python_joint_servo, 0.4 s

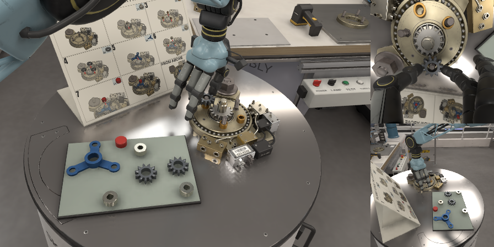R joints -26 55 34 70 -31 63 -158, 654 585 68, 1 1 -100, -76 -65 -1, 39, tips 0 -33 176, 30 95 177, 0 29 178, -30 95 177. Torso joints 624. Base. Camera 508 -99 584, 10 73 -67, 99 -8 7
arm.servo_j([-0.462, 0.965, 0.592, 1.226, -0.542, 1.096, -2.758])
arm.gripper.move(0.039)
arm.move_thumb(0.000, -0.033, 0.176)
arm.move_index(0.030, 0.095, 0.177)
arm.move_middle(0.000, 0.029, 0.178)
arm.move_ring(-0.030, 0.095, 0.177)
torso.move(0.624)
base.move(0.000, 0.000, 0.000)

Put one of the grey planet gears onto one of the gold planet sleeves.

arm.servo_j([-0.462, 0.972, 0.589, 1.229, -0.545, 1.087, -2.756])
arm.gripper.move(0.024)
arm.move_thumb(0.000, -0.022, 0.173)
arm.move_index(0.030, 0.095, 0.176)
arm.move_middle(0.000, 0.012, 0.173)
arm.move_ring(-0.030, 0.095, 0.176)
